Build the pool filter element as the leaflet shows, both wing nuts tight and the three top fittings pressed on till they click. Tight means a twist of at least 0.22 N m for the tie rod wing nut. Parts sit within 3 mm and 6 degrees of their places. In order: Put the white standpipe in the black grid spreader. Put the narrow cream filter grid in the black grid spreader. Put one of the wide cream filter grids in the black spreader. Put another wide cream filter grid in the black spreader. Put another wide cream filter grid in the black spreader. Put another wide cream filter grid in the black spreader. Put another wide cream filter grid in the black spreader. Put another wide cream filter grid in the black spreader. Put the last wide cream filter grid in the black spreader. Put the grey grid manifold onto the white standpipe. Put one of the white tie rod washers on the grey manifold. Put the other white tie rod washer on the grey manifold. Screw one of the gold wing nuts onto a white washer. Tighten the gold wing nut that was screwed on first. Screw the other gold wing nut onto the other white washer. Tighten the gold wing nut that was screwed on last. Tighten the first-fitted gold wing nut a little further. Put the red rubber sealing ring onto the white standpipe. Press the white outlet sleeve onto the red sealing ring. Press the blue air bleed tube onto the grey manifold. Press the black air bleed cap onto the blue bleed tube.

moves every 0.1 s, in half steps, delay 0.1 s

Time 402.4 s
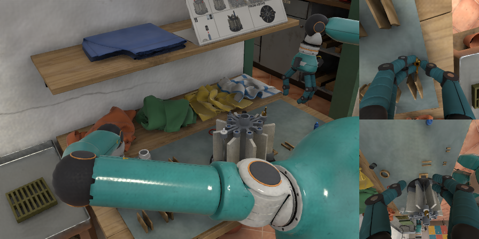C532 R593637503478597487552500414053t500464645i512535646m488535646e677598494 L450678428500600500403500478005t500510645i512487646m488489646e455593358

hold
Lt500494498
hold
hold
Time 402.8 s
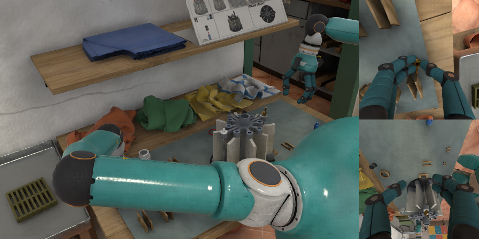C532 R593637503478597487552500414053t500464645i512535646m488535646e677598494 L450678428500600500403500478005t500511645i512488646m488489646e455593358

L500496500
L500492500
L500486500
L502482500
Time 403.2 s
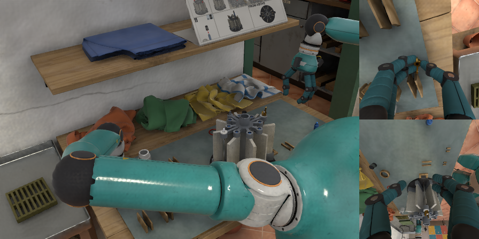C532 R593637503478597487552500414053t500464645i512535646m488535646e677598494 L450676428500600500403500478005t500511645i512488646m488489646e456593358

L502480500
L500478500
L498476500
L500474500
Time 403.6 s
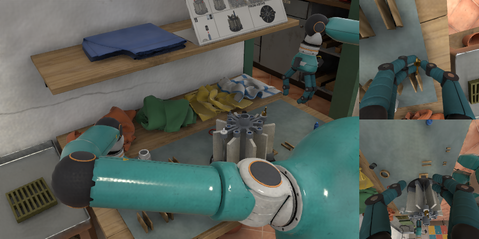C532 R593637503478597487552500414053t500464645i512535646m488535646e677598494 L450672428500600500403500478005t500511645i512488646m488489646e456592357

L500472500
L500474500e503488497
L500486500
hold
